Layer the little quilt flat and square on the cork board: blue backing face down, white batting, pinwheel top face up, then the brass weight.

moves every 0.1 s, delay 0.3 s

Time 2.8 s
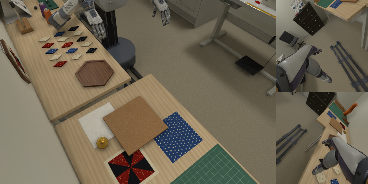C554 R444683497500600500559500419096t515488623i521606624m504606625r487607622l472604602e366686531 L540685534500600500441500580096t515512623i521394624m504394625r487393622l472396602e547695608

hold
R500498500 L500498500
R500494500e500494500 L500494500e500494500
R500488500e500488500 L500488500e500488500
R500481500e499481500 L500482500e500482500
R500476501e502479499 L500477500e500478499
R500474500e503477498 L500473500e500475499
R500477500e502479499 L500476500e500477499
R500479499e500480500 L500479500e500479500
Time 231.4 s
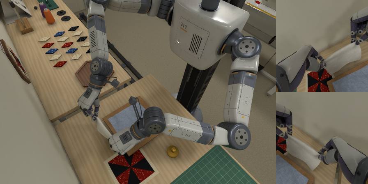C554 R457683345508596473433485427000t513537625i520550625m506545563r490543556l478542551e460608452 L483683316474596513583515554000t515462625i516447626m506455563r490457556l478458551e596668318

R513501509 L514500509
R513501510 L513500510
R513500510 L514500510
R513500510 L514500510
R513500509 L514501509
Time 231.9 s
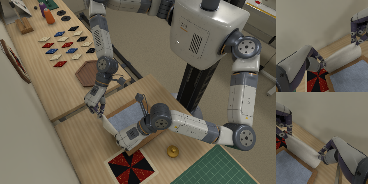C554 R464684350508596472433485427000t513537625i520550625m506545563r490543556l478542551e459608455 L490684321474596513582515555000t515462625i516447626m506455563r490457556l478458551e601669318

R513501510 L513501509
R513503510 L512503509
R512505510501500499500 L512504509
R512506509 L512505508501500499500
R512507509501500499500 L512507508
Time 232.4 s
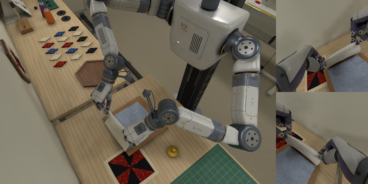C554 R470684354508596472433485427000t513537625i520550625m506545563r490543556l478542551e458608458 L496684325474596513582515555000t515462625i516447626m506455563r490457556l478458551e607671318

R511508508501500499500 L511509508501500498500
R510509507502500498500 L510510507501501498500
R509509507 L508510506501501498500
R508510506502501499500 L507510505501501498500
R507510505501501499500e500502497 L506508504
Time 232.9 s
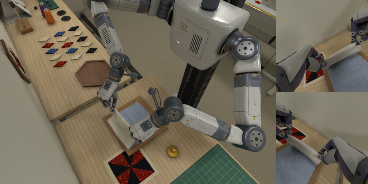C554 R476688359510596474433487427000t513537625i520550625m506545563r490543556l478542551e457610459 L503688330476596514583513555000t515462625i516447626m506455563r490457556l478458551e612672318

R505508503 L505506504
R504506503 L504505503501500499500
R502503502501500500500
hold
hold
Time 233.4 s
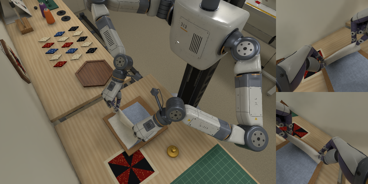C554 R479691361511596475432489428000t513537625i520550625m506545563r490543556l478542551e457612458 L505691332478596515583511554000t515462625i516447626m506455563r490457556l478458551e614673319

hold
R502500501 L502501501
R504501503 L504502503
R506503504500500499500 L506503504
R507505505 L507504505
R506507504501500499500 L506506505501500499500e506498499
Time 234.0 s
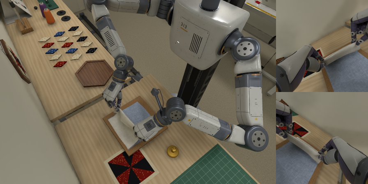C554 R480692362511596476432490428000t513537625i520550625m506545563r490543556l478542551e457612458 L506692332479596516583510554000t515462625i516447626m506455563r490457556l478458551e615673319

R506509504502500499500 L505509504501501498500
R506511504502500498500 L504510503501501498500
R507511504502500498500 L505511503501501498500
R506510504 L505511504502500498500
R506509504501500499500 L506510505501500498500
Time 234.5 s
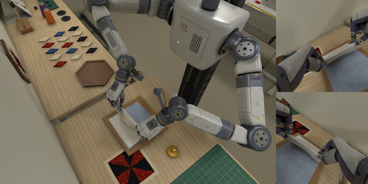C554 R484696364513597478431493428000t513537625i520550625m506545563r490543556l478542551e457614457 L509696334480597517584508554000t515462625i516447626m506455563r490457556l478458551e617673319

R506510505502501498500 L505509505501500498500
R506510505 L505509504501500498500
R506510505502500498500 L505509504502500498500
R506510504 L506510503
R505510503502500498500 L505509504501501498500
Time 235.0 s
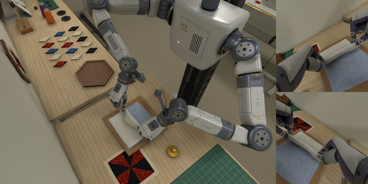C554 R486700366515597480431496428000t513537625i520550625m506545563r490543556l478542551e457617456 L511700336483597519584504554000t515462625i516447626m506455563r490457556l478458551e619675320

R505510503 L505510504501501498500
R503509502502501499500 L504509504501501498500
R503508502501500499500 L503509503501500498500
R502506502501500499500 L502506501501500498500
R501505502501500499500 L501505501
